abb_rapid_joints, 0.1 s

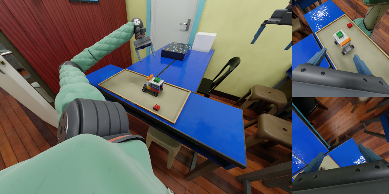R joints 104 4 -77 61 -85 108 -121, 876 152 1088, 0 0 -100, 0 -100 0, 110. L joints 143 101 -120 109 129 -104 85, 497 611 965, -5 -64 -77, -89 38 -26, 86. Torso joints 454. Camera 108 75 1218, 42 60 -68, 82 -58 0
T_ROB_R: MoveAbsJ [103.7,3.8,-76.8,60.9,-84.7,108.4,-120.5], vmax, fine, tool0;
T_ROB_R: g_MoveTo 110.0;
T_ROB_L: MoveAbsJ [142.6,101.2,-119.9,108.9,128.9,-104.3,85.4], vmax, fine, tool0;
T_ROB_L: g_MoveTo 86.0;
Set_torso [453.6];

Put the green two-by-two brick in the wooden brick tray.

T_ROB_L: MoveAbsJ [141.0,104.9,-119.2,110.6,130.0,-100.6,91.8], vmax, fine, tool0;
